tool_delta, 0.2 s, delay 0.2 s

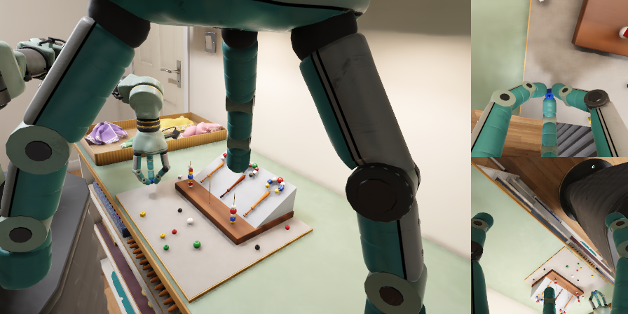R -3 87 116, 0 100 0, -79 0 62, 142, tips 0 -82 147, 71 41 147, -71 41 147. L -214 395 700, 0 100 0, 98 0 -18, 9, tips 0 12 146, 11 -6 146, -12 -7 147. Base. Camera 448, 3 41 91, 100 -7 0

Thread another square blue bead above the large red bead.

R500500500500500500500 L480544443500500500491t500497499i496503498m503502498 B500500500
